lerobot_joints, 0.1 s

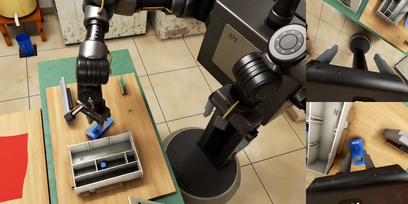R joints 101 20 -112 87 -72 11 -46, 572 -185 68, 0 0 -100, 38 -93 0, 34. L joints 139 26 -95 129 -73 44 -162, 357 148 332, 0 0 -100, 0 -100 0, 110. Torso joints 756. Base. Camera 740 291 909, -39 -43 -81, -82 56 9
{"right_j1.pos": 100.8, "right_j2.pos": 20.1, "right_j3.pos": -112.4, "right_j4.pos": 87.0, "right_j5.pos": -71.9, "right_j6.pos": 11.3, "right_j7.pos": -45.6, "right_grip.pos": 31, "left_j1.pos": 138.5, "left_j2.pos": 26.0, "left_j3.pos": -95.2, "left_j4.pos": 128.8, "left_j5.pos": -72.7, "left_j6.pos": 43.8, "left_j7.pos": -162.2, "left_grip.pos": 100, "t1.pos": 755.9, "forward.pos": 0.0, "left.pos": 0.0, "turn_left.pos": 0.0}

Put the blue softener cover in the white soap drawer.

{"right_j1.pos": 99.9, "right_j2.pos": 20.1, "right_j3.pos": -112.5, "right_j4.pos": 86.7, "right_j5.pos": -71.8, "right_j6.pos": 10.8, "right_j7.pos": -44.4, "right_grip.pos": 31, "left_j1.pos": 138.5, "left_j2.pos": 25.9, "left_j3.pos": -95.1, "left_j4.pos": 128.9, "left_j5.pos": -72.7, "left_j6.pos": 43.8, "left_j7.pos": -162.1, "left_grip.pos": 100, "t1.pos": 756.0, "forward.pos": 0.0, "left.pos": 0.0, "turn_left.pos": 0.0}
